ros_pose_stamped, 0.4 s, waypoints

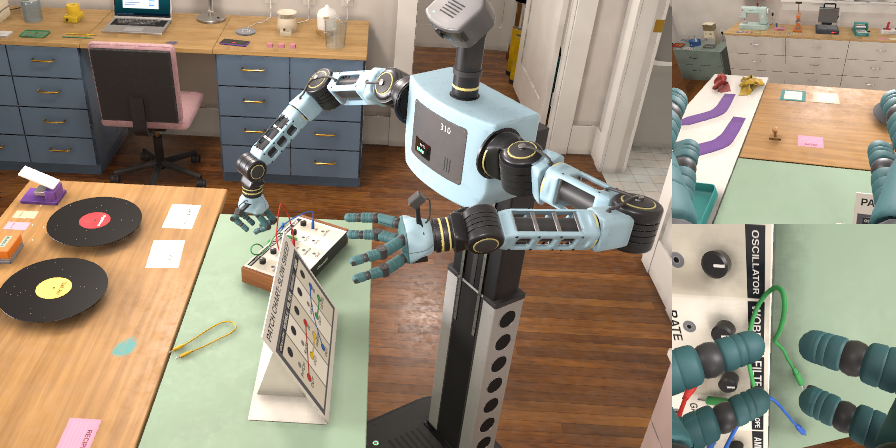R 370 -497 124, 0 0 -100, 58 -81 0, 16, tips 19 -17 107, 19 15 108, -19 16 107, -19 -16 107. L 544 329 631, 88 -45 -15, -45 -89 0, 112, tips 19 66 131, 19 -66 131, -19 -66 131, -19 66 131. Base. Camera 1134 1234 1374, -43 -72 -54, -86 50 2
right_pose: {position: {x: 0.3701, y: -0.4971, z: 0.1238}, orientation: {x: -0.953, y: -0.304, z: 0.001, w: 0.001}}
right_gripper: {position: 0.0161}
right_thumb: {thumb_x: 0.0186, thumb_y: -0.0170, thumb_z: 0.1074}
right_index: {index_x: 0.0186, index_y: 0.0152, index_z: 0.1075}
right_middle: {middle_x: -0.0186, middle_y: 0.0163, middle_z: 0.1072}
right_ring: {ring_x: -0.0186, ring_y: -0.0159, ring_z: 0.1071}
left_pose: {position: {x: 0.5443, y: 0.3289, z: 0.6305}, orientation: {x: 0.738, y: -0.176, z: 0.633, w: 0.154}}
left_gripper: {position: 0.1117}
left_thumb: {thumb_x: 0.0186, thumb_y: 0.0661, thumb_z: 0.1311}
left_index: {index_x: 0.0186, index_y: -0.0661, index_z: 0.1310}
left_middle: {middle_x: -0.0186, middle_y: -0.0661, middle_z: 0.1310}
left_ring: {ring_x: -0.0186, ring_y: 0.0661, ring_z: 0.1310}
base: {forward: 0.0000, left: 0.0000, turn_left: 0.000}

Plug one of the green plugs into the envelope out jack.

right_pose: {position: {x: 0.3613, y: -0.5006, z: 0.0922}, orientation: {x: -0.961, y: -0.276, z: -0.003, w: 0.003}}
right_gripper: {position: 0.0077}
right_thumb: {thumb_x: 0.0186, thumb_y: -0.0144, thumb_z: 0.1072}
right_index: {index_x: 0.0186, index_y: 0.0112, index_z: 0.1062}
right_middle: {middle_x: -0.0186, middle_y: 0.0122, middle_z: 0.1059}
right_ring: {ring_x: -0.0186, ring_y: -0.0130, ring_z: 0.1065}
left_pose: {position: {x: 0.5442, y: 0.3288, z: 0.6306}, orientation: {x: 0.738, y: -0.176, z: 0.633, w: 0.154}}
